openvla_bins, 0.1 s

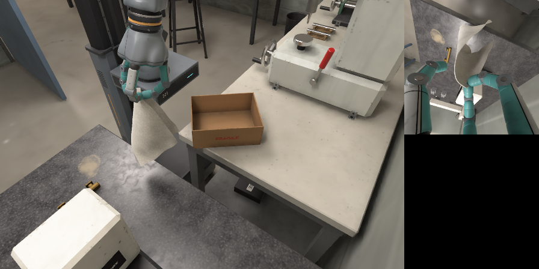R -129 -76 561, -16 80 58, 70 51 -50, 32, tips 0 -58 147, 7 -2 132, -6 -3 132. Camera 771, -3 -68 -73

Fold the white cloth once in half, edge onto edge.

128 128 128 128 128 128 60 128 128 128 128 128 128 128 128 128
